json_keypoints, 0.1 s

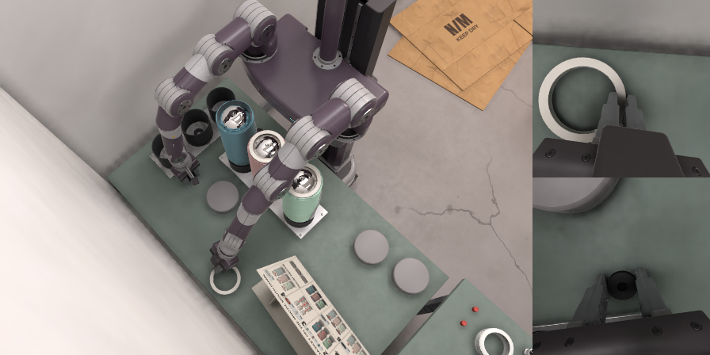R 453 -180 9, 0 5 -100, 100 2 0, 39. L 611 148 17, 45 -5 -89, -13 -99 0, 12. Base. Camera 612 483 1574, -22 -27 -94, -72 70 -4
{"right": {"points": [453.4, -186.0, 129.0, 423.4, -180.2, 9.3, 482.3, -179.2, 9.1]}, "left": {"points": [556.4, 154.4, 123.4, 608.7, 132.3, 16.5, 612.7, 163.6, 16.7]}, "base": [0.0, 0.0, 0.000]}

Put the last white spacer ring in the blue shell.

{"right": {"points": [453.2, -185.7, 132.5, 428.3, -179.8, 12.8, 477.2, -179.0, 12.6]}, "left": {"points": [555.8, 154.4, 126.0, 608.9, 138.0, 19.2, 611.4, 157.9, 19.3]}, "base": [0.1, -0.2, 0.000]}
